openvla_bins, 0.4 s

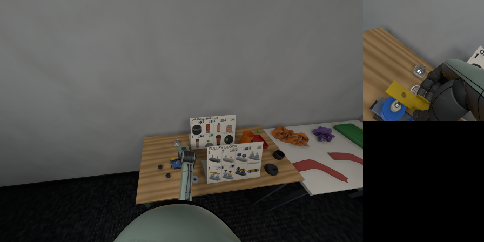R -1 278 930, -1 70 72, -13 -71 69, 27, tips 20 34 148, 30 80 149, 8 81 149, -13 52 67. Base. Head -5 43. Camera 976, 0 -73 -69

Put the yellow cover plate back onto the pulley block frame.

131 140 136 128 128 128 27 128 128 128 128 128 128 128 128 128 128 128 128 128 128 128 128 128
